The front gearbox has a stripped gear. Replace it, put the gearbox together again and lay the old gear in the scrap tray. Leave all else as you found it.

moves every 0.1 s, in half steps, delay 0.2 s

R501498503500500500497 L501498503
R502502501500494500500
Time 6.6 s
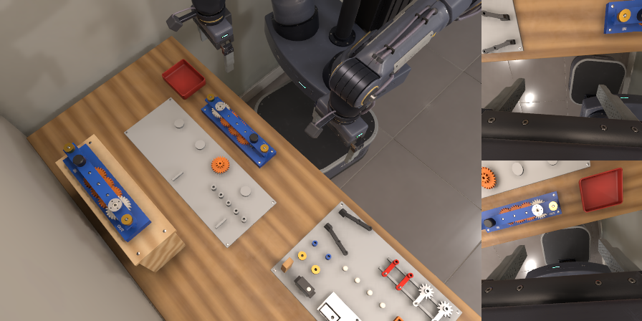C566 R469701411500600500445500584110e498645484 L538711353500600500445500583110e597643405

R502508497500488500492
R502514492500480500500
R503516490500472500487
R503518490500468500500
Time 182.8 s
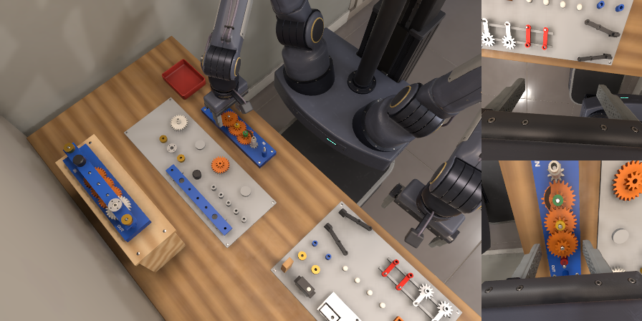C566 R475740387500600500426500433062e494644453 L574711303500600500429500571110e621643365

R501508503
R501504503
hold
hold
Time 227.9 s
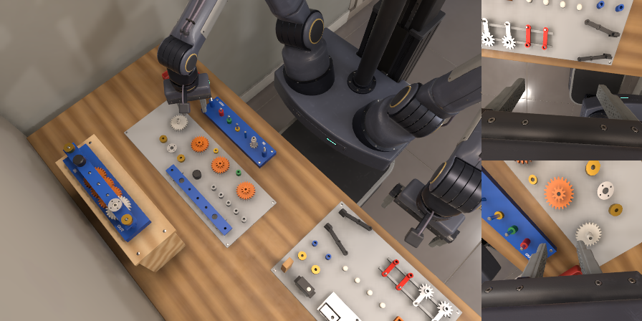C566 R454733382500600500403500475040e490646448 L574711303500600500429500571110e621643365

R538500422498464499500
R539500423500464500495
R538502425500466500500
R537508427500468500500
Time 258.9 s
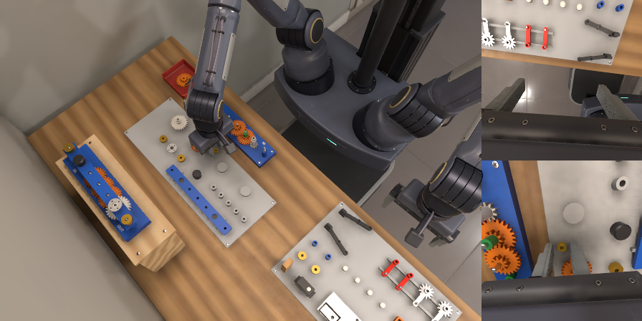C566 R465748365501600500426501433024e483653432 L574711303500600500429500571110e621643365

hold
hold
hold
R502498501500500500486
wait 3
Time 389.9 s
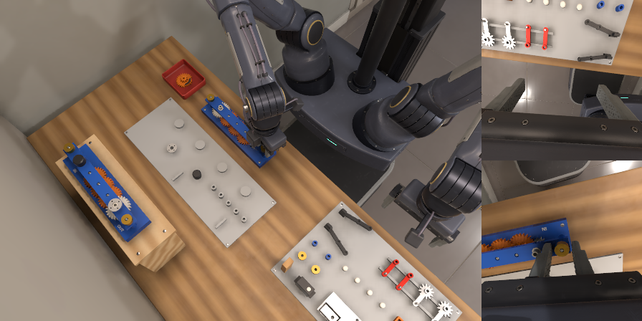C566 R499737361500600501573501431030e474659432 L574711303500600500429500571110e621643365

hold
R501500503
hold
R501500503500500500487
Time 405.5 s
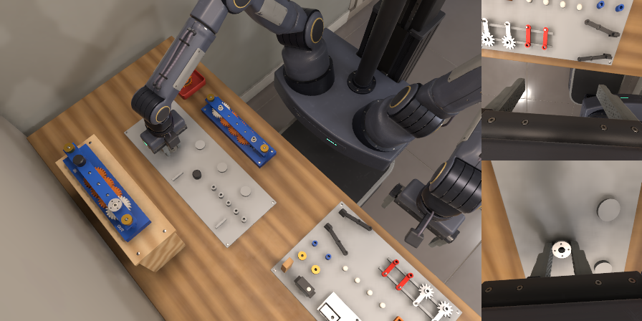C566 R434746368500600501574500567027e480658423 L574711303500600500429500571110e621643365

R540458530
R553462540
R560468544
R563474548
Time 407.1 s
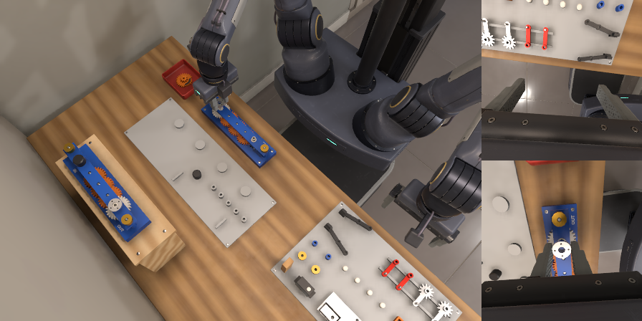C566 R468733394500600501574500567027e501642457 L574711303500600500429500571110e621643365

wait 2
R501500503
R502502504
R502504504
R502502501499500502500
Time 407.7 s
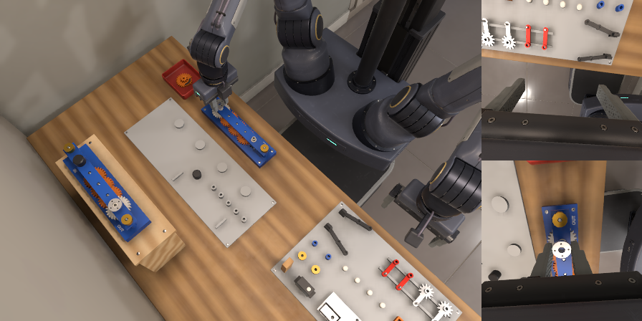C566 R468733394500600501574500567027e500642457 L574711303500600500429500571110e621643365

hold
R500500500
R501502503
R501504503
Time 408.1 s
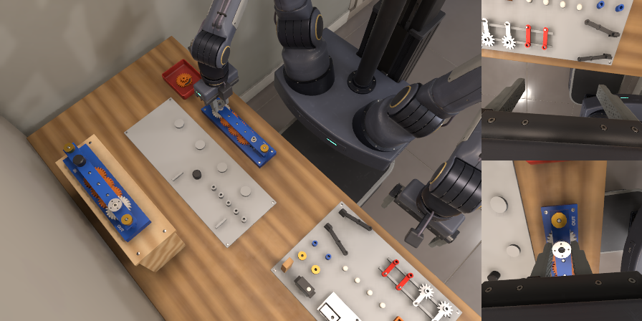C566 R469734393499600500574500567027e500642457 L574711303500600500429500571110e621643365

R501504503
hold
R501504503
R501506503
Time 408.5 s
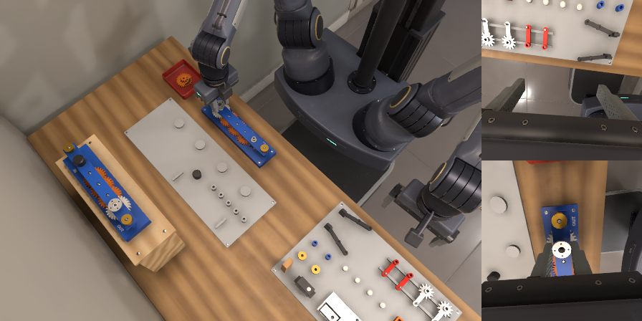C566 R468735394499600500574500567027e500642457 L574711303500600500429500571110e621643365

R501508503
R501500503
hold
hold
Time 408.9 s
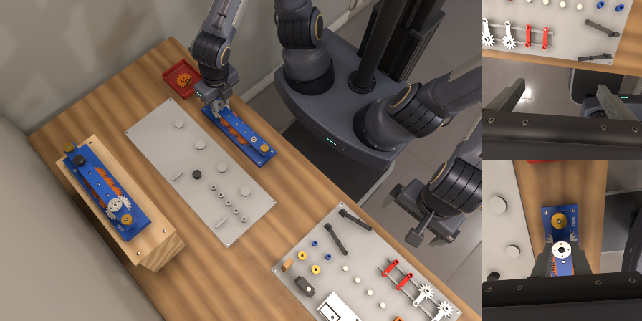C566 R468736394499600500574500567027e500643457 L574711303500600500429500571110e621643365

R502498501
hold
hold
hold
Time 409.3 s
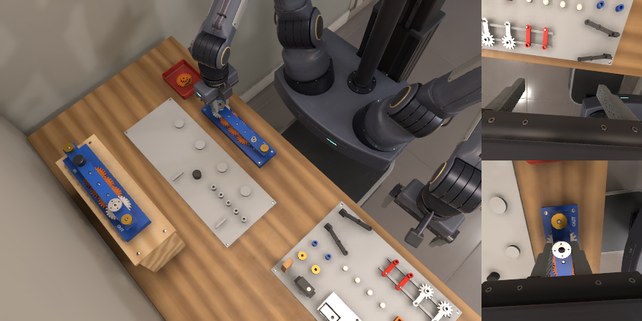C566 R468735394499600500574500567027e500642457 L574711303500600500429500571110e621643365

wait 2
R502498501
hold
R502500501
hold
R501502503
R501502503
R501502503
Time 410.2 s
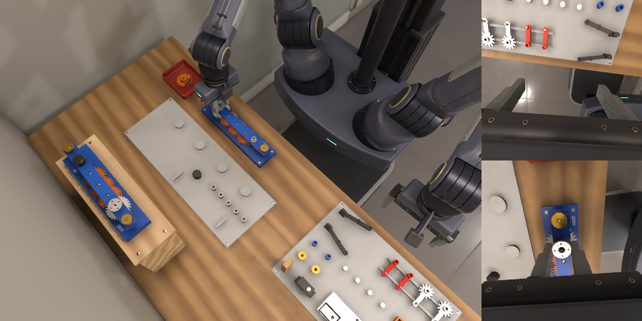C566 R469735393499600500574500567027e500642457 L574711303500600500429500571110e621643365

R502502501
R502504501
hold
R501502503
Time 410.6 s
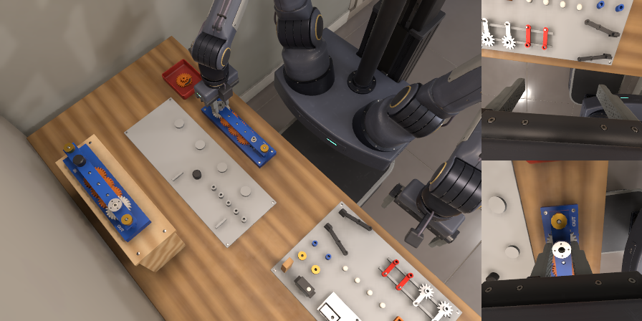C566 R469736393499600500574500567027e500642456 L574711303500600500429500571110e621643365

R501502503
hold
R502502501
R502502501
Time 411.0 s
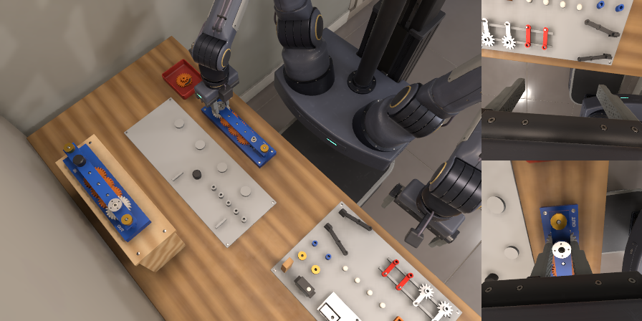C566 R469736394499600500574500567027e500642456 L574711303500600500429500571110e621643365

R501502503
R501502503
hold
hold
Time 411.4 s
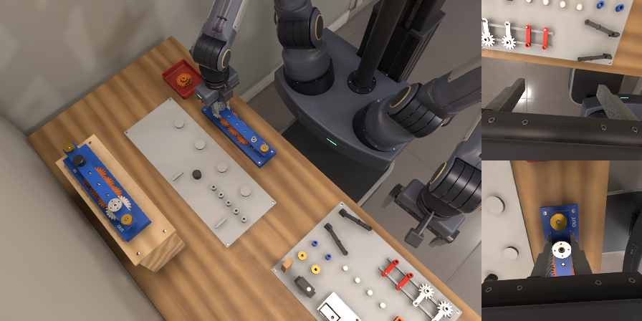C566 R469737394499600500574500567027e500642456 L574711303500600500429500571110e621643365

R501500503
R501498503
R502496501
hold
R502496501
hold
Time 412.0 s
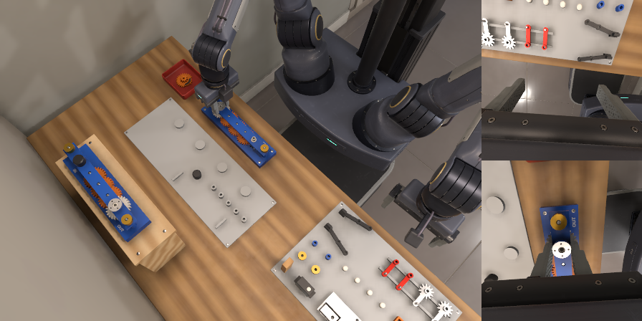C566 R469737394499600500574500567027e500643456 L574711303500600500429500571110e621643365

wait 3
R501500503
R501502503
hold
R502500501500500500515
R502500501500500500509
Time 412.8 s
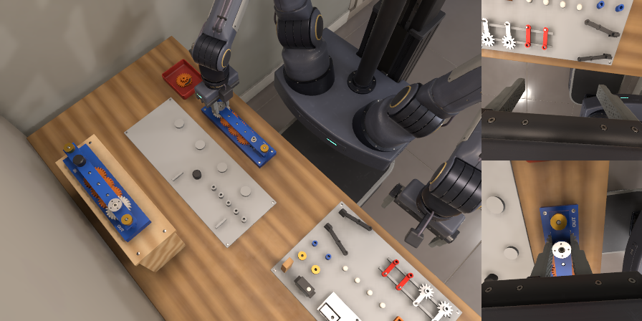C566 R469737394499600500574500567027e500642456 L574711303500600500429500571110e621643365

hold
hold
hold
hold
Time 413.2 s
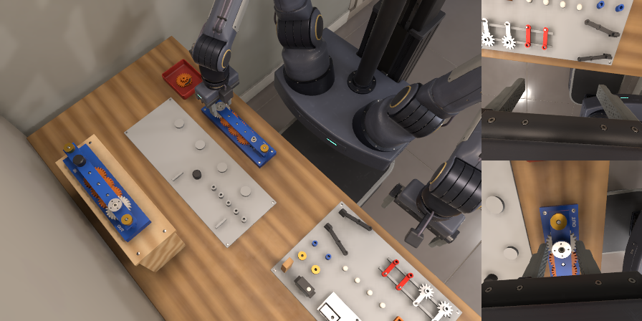C566 R469737393499600500574500567036e500643456 L574711303500600500429500571110e621643365

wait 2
R499490502
R499480502
R500476500
R500478493
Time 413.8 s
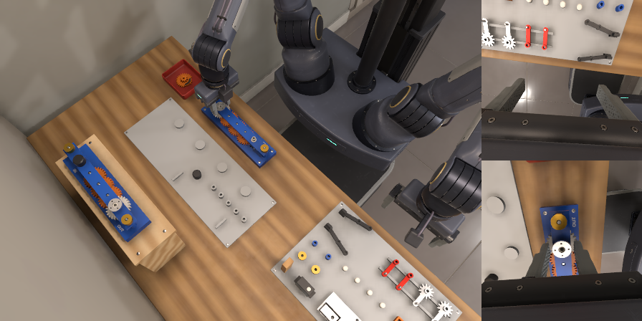C566 R468735393499600500574500567036e500642457 L574711303500600500429500571110e621643365

R487484470
R475490447
R468498431
R468502426
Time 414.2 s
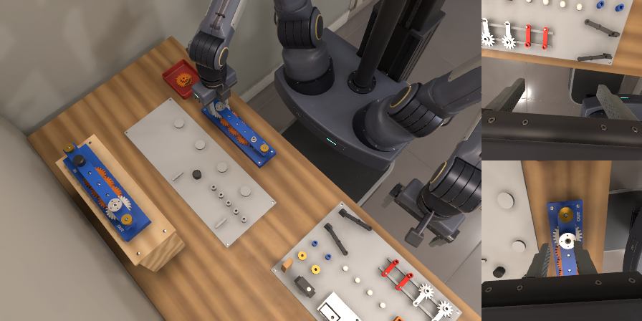C566 R465732386499600501574500567036e499643452 L574711303500600500429500571110e621643365

R471508426
R474514425
R476518426
R478520425
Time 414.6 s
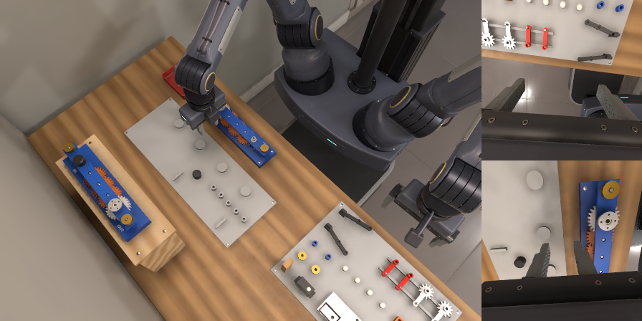C566 R459734370500600501574500567036e494646436 L574711303500600500429500571110e621643365

R479522424
R479524424
R480528431
R485530443
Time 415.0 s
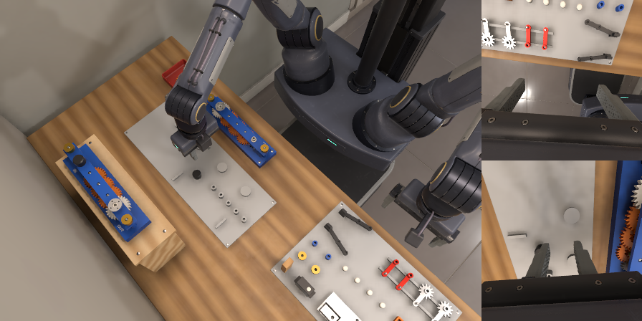C566 R455738356500600501574500567036e490653420 L574711303500600500429500571110e621643365

R489532466
R494532490
R499526502
R501518503
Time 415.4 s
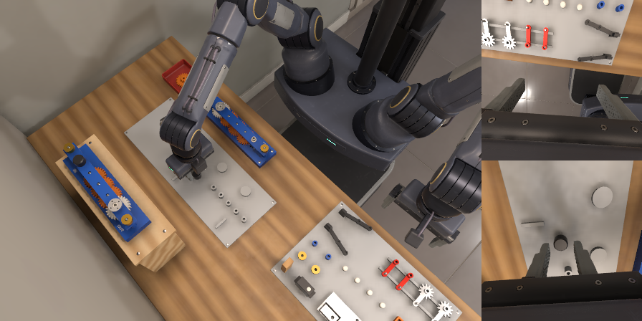C566 R453745347499600501574500567036e487659412 L574711303500600500429500571110e621643365

R501510503
R501506503
R501504503
hold
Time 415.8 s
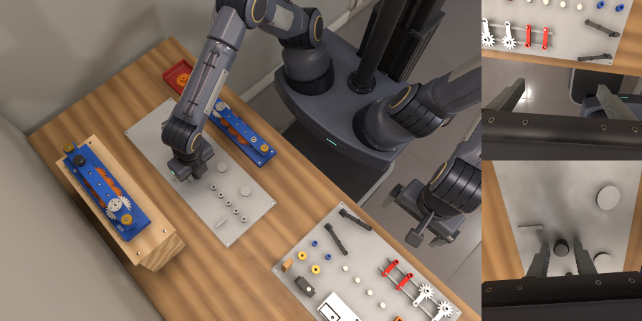C566 R453748347499600500574500567036e487659411 L574711303500600500429500571110e621643365

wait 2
R499496502500500500493
R500496500500500500482
R500498500
hold
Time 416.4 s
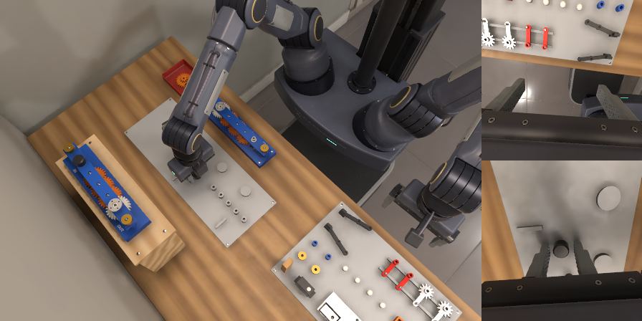C566 R453748347499600500574500567036e487659411 L574711303500600500429500571110e621643365

hold
hold
hold
hold
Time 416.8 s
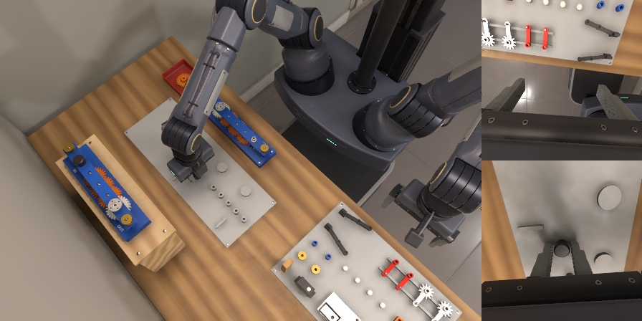C566 R453748347499600501574500567023e487659411 L574711303500600500429500571110e621643365

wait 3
R502480504
R508462507
R526452515
R546458524
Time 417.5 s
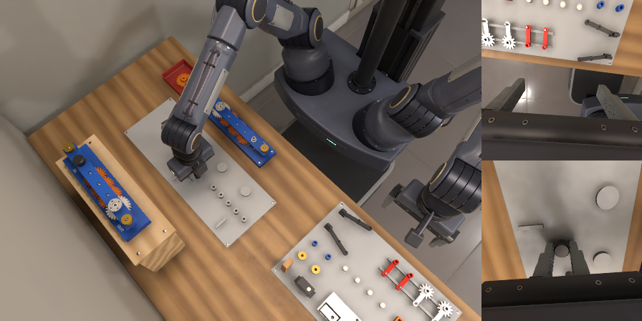C566 R453745348499600500574500567023e488658412 L574711303500600500429500571110e621643365

R562462533
R569470537
R570472538
R570474538
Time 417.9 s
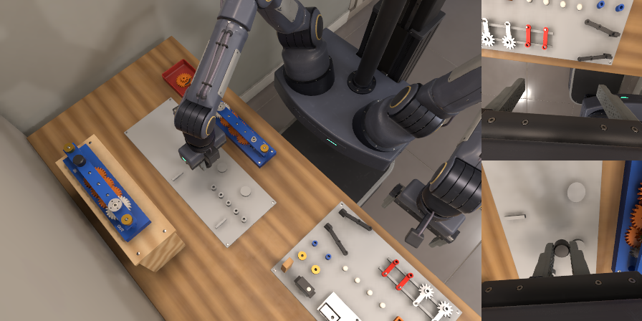C566 R466737354499600500574501567023e494651421 L574711303500600500429500571110e621643365

R572474539
R572478539
R571486541
R568494542
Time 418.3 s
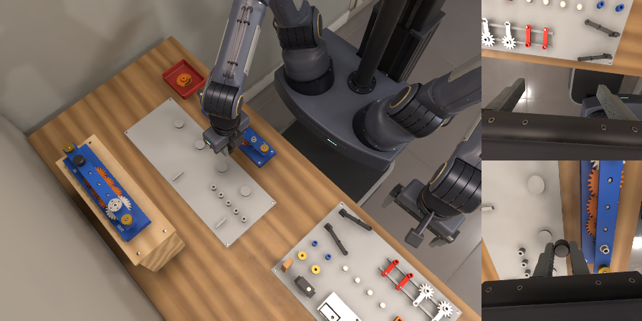C566 R479732361499600500574501567023e500645431 L574711303500600500429500571110e621643365

R554498534
R537500524
R520504514
R508508507
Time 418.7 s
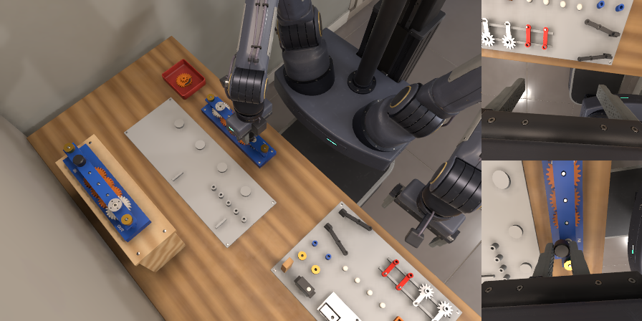C566 R491732368499600500574500567023e504642439 L574711303500600500429500571110e621643365

R502508501
R500506500
hold
hold
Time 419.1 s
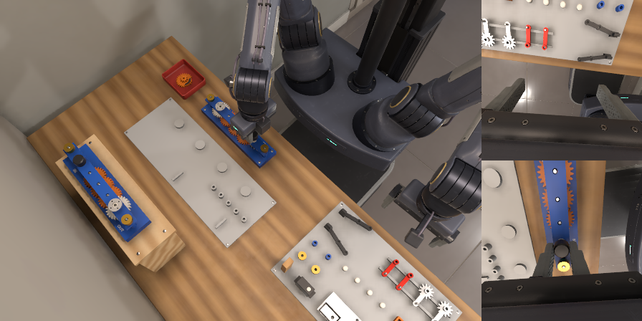C566 R492733368499600501574500567023e504642438 L574711303500600500429500571110e621643365

hold
R501500503
hold
R501502503
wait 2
R501500503
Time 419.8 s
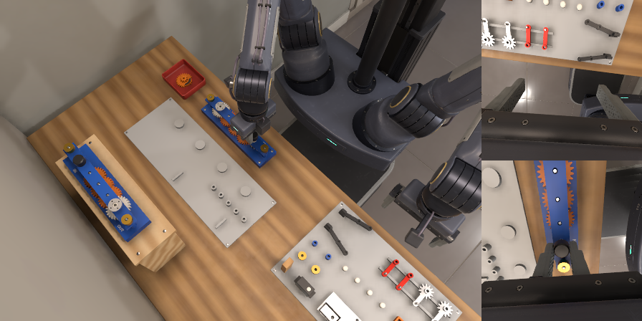C566 R492734368499600501574500567023e504642438 L574711303500600500429500571110e621643365

R501502503
hold
R501502503
R501504503
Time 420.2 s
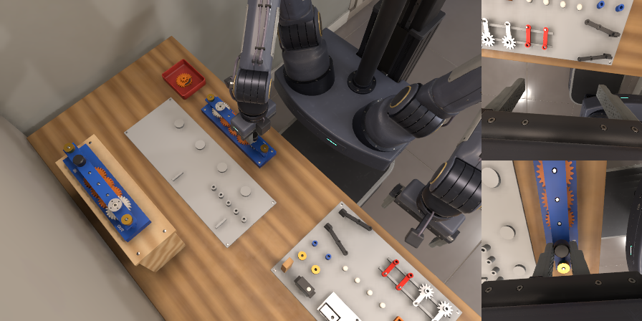C566 R492734368499600500574500567023e504642438 L574711303500600500429500571110e621643365

hold
R501506503
hold
R501508503
R501510503
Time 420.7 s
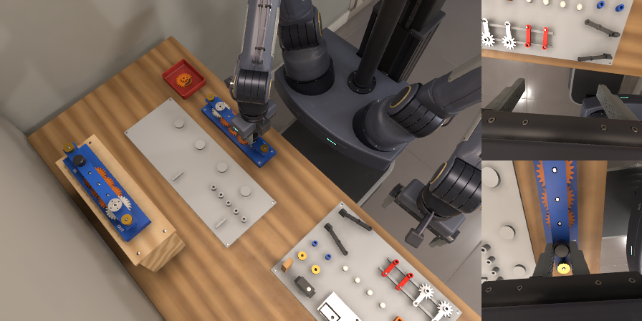C566 R492734368499600500574500567023e504642438 L574711303500600500429500571110e621643365

R501512503
R501500503
hold
hold
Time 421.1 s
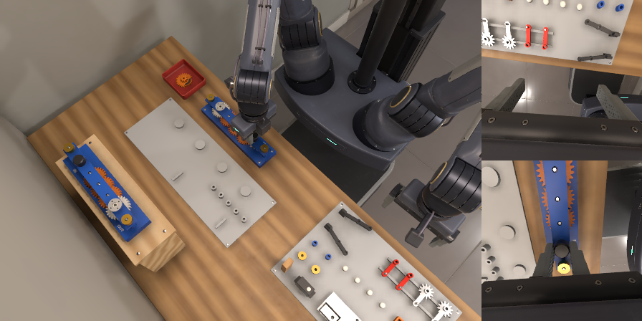C566 R492734368499600500574500567023e504642438 L574711303500600500429500571110e621643365

R501498503
hold
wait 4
R499498502
hold
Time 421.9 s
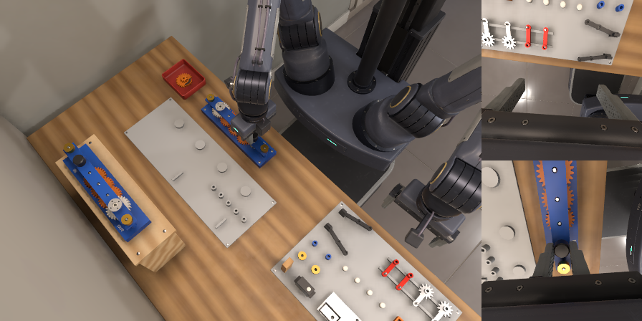C566 R492734368499600501574500567023e504642438 L574711303500600500429500571110e621643365

R501500503
R501502503
R501504503
R499504502
R501504503
R501504503
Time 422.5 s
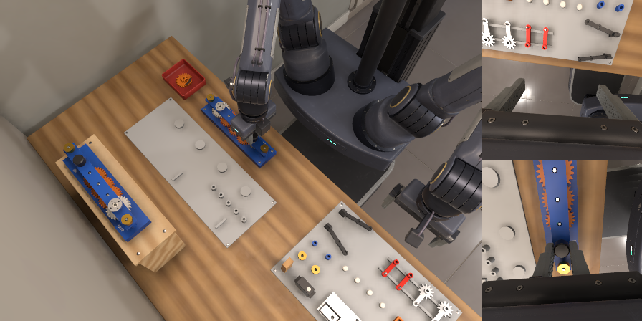C566 R492735368499600501574500567023e504642438 L574711303500600500429500571110e621643365

hold
R501502503
R501502503
R501504503
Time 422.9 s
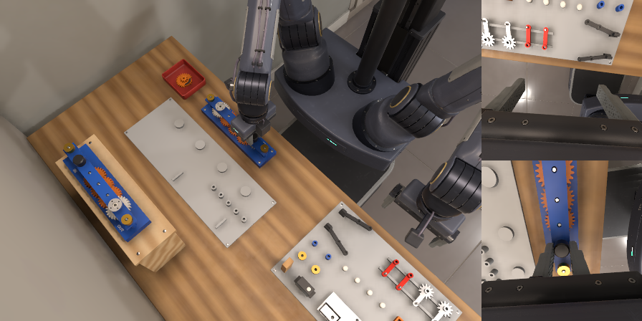C566 R492736368499600501574500567023e504642438 L574711303500600500429500571110e621643365

hold
R499502502
hold
hold
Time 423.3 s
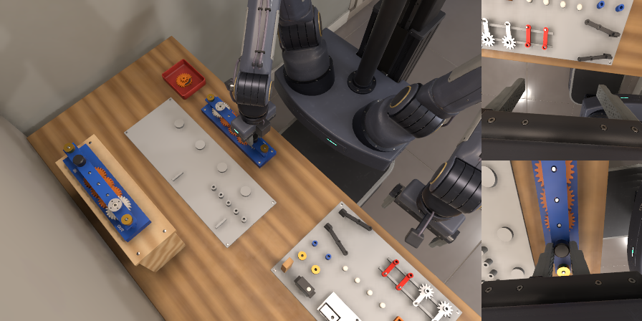C566 R492737368499600500574500567023e504642437 L574711303500600500429500571110e621643365

hold
R501500503500468500500
R501500503500434500500
R501500503500420500500
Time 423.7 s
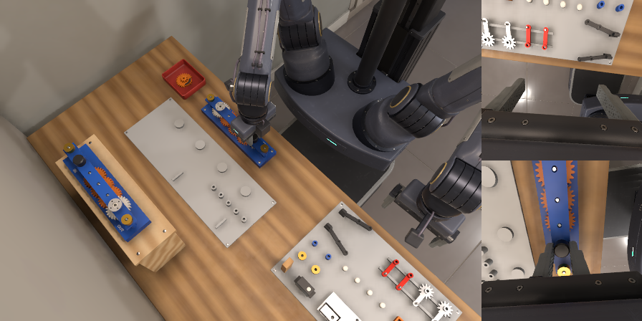C566 R492736368499600501572500569023e503643437 L574711303500600500429500571110e621643365

R501500503500418500500
R501500503500418500500
R501500503501418498500
R501500503501418498500
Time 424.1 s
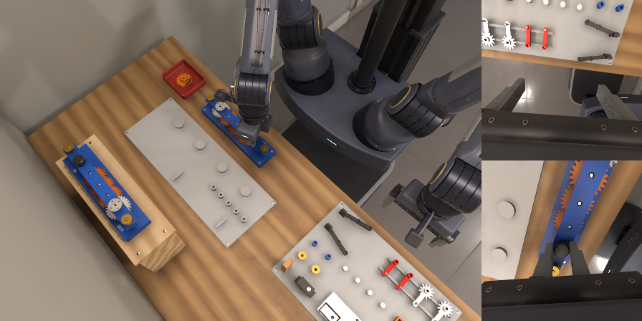C566 R492736368499600500516500599023e501643438 L574711303500600500429500571110e621643365

R501500503500420500500
R501500503500418500500
R501500503500420500500
R501500503501418498500
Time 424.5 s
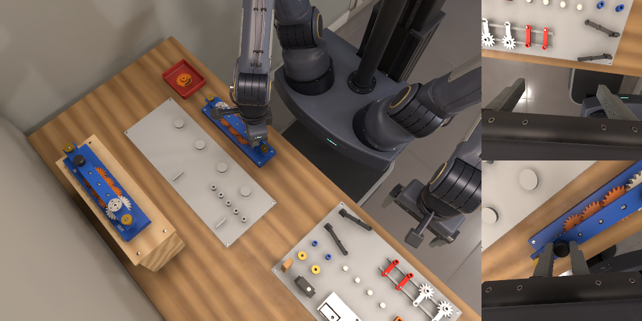C566 R492736368499600500466500594023e498644439 L574711303500600500429500571110e621643365

R501500503501420498500
R501500503500416500500
R502500501500418500500
R502500501500420500500
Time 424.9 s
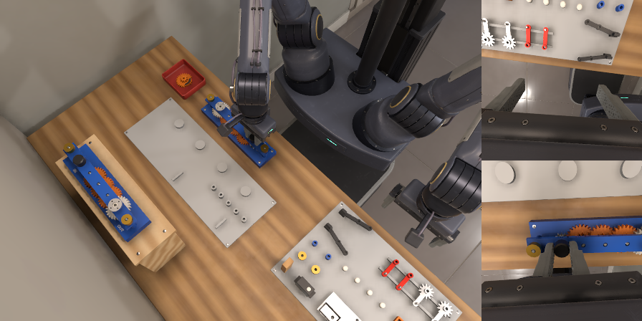C566 R492736368500600500419500559023e495645440 L574711303500600500429500571110e621643365

R499500502500418500500
R499500502500418500500
R501500503500418500500
R501500503502418501500
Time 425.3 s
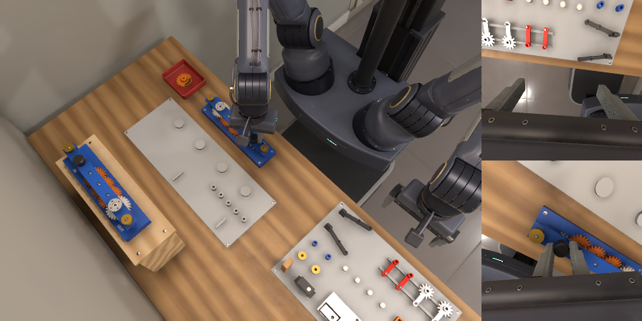C566 R492736368500600499400500504023e493646440 L574711303500600500429500571110e621643365

R501500503502418501500
R501500503500418500500
R501500503500418500500
R501500503500418500500
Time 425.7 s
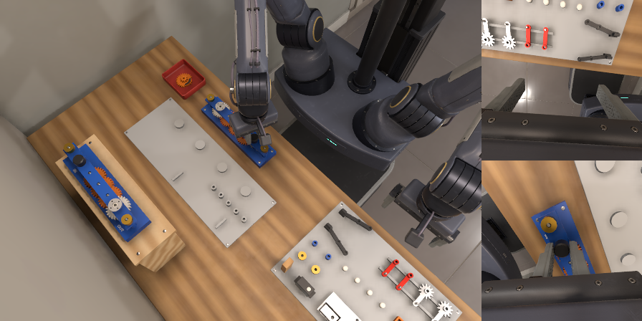C566 R492736368500600500415500448023e490647440 L574711303500600500429500571110e621643365

R501500503500420500500
R499500502500420500500
R499500502502420501500
R501500503502420501500
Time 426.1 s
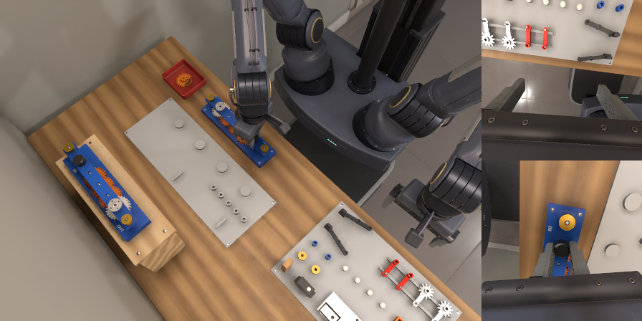C566 R492736368500600500458500409023e487648441 L574711303500600500429500571110e621643365

R501500503500420500500
R501500503500418500500
R501500503500418500500
R501500503500418500500
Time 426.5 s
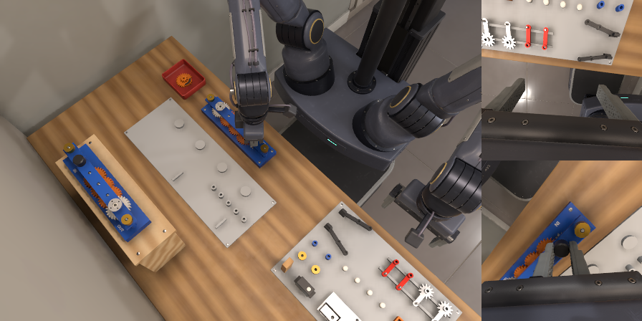C566 R492736368500600500523500403023e484650441 L574711303500600500429500571110e621643365

R501500503500424500500
R501500503500452500500
hold
R501500503500496500500
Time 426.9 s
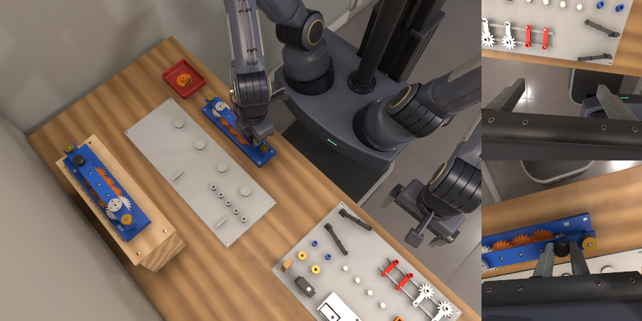C566 R492736368500600500566500425023e482652441 L574711303500600500429500571110e621643365

hold
hold
R501500503500502500515
R501500503500500500507
